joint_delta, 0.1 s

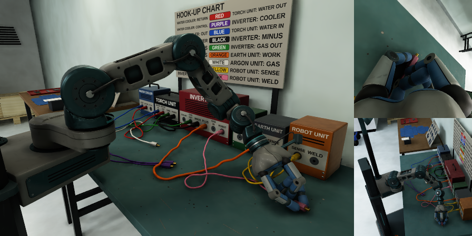R joints 93 -61 65 83 52 16 152, 291 -615 17, -33 -68 -65, -90 44 0, 13, tips 0 -17 159, -12 0 129, 0 14 156, 23 0 97. Torso joints 598. Base. Camera -284 -629 391, 81 52 -28, 53 -84 -2

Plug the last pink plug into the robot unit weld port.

R498504504496499501497487t500502499i499500500m500492496r501500502 B500500500
